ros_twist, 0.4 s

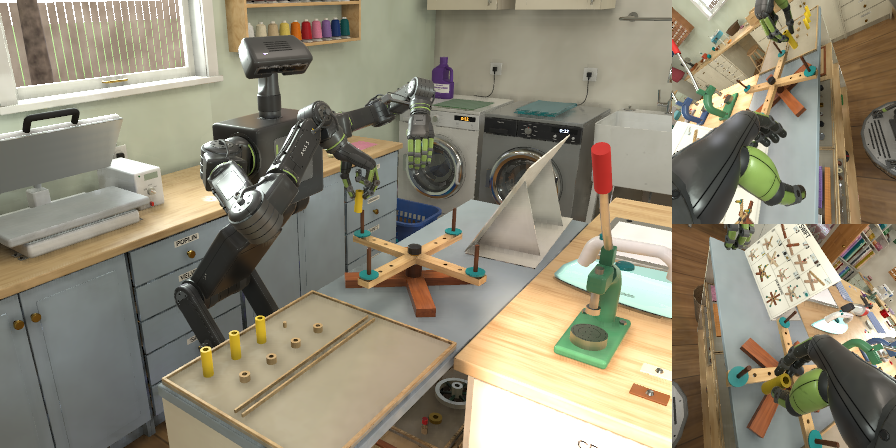R 348 -58 210, 0 0 -100, 71 71 0, 13, tips 15 33 124, 23 61 125, 6 62 125, -10 43 57, -21 41 52. L 318 291 205, -1 0 -100, -46 89 0, 72, tips 15 -3 124, 21 -90 125, 4 -90 126, -12 -91 121, -28 -93 108. Base. Camera 1088 -1209 663, -54 76 -36, 82 57 -2

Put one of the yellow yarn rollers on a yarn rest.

right_twist: {linear: {x: -0.001, y: 0.056, z: -0.008}, angular: {x: 0.00, y: 0.00, z: 0.00}}
right_gripper: {position: 0.000}
right_thumb: {thumb_x: 0.000, thumb_y: 0.000, thumb_z: 0.000}
right_index: {index_x: 0.000, index_y: 0.000, index_z: 0.000}
right_middle: {middle_x: 0.000, middle_y: 0.000, middle_z: 0.000}
right_ring: {ring_x: 0.000, ring_y: 0.000, ring_z: 0.000}
right_little: {little_x: 0.000, little_y: 0.000, little_z: 0.000}
left_twist: {linear: {x: 0.000, y: 0.000, z: 0.000}, angular: {x: 0.00, y: 0.00, z: 0.00}}
left_gripper: {position: 0.072}
left_thumb: {thumb_x: 0.000, thumb_y: 0.000, thumb_z: 0.000}
left_index: {index_x: 0.000, index_y: 0.000, index_z: 0.000}
left_middle: {middle_x: 0.000, middle_y: 0.000, middle_z: 0.000}
left_ring: {ring_x: 0.000, ring_y: 0.000, ring_z: 0.000}
left_little: {little_x: 0.000, little_y: 0.000, little_z: 0.000}
cmd_vel: {linear: {x: 0.000, y: 0.000}, angular: {z: 0.000}}
